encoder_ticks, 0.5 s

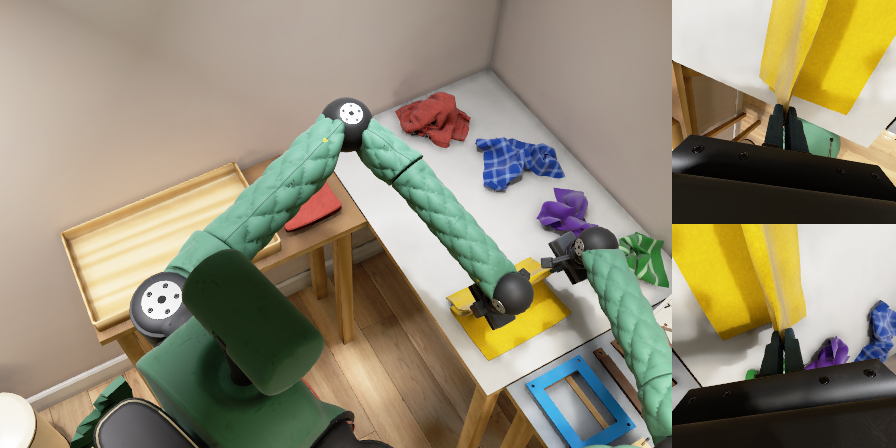R joints 82 47 -91 96 92 -63 -115, 850 -184 118, 12 36 -92, 28 88 38, 5. L joints 97 8 -110 106 -93 92 -101, 632 -112 118, 11 37 -92, -28 -88 -38, 5. Torso joints 689. Base. Camera -148 -445 1620, 40 41 -82, 67 -74 -4
2976,2578,1015,3139,3097,1334,738,5,3150,2141,793,3249,987,3092,899,5,689,0,0,2048

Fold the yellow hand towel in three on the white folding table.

2909,2637,1041,3146,3153,1445,639,2,3136,2042,745,3185,982,3149,932,2,686,0,0,2048
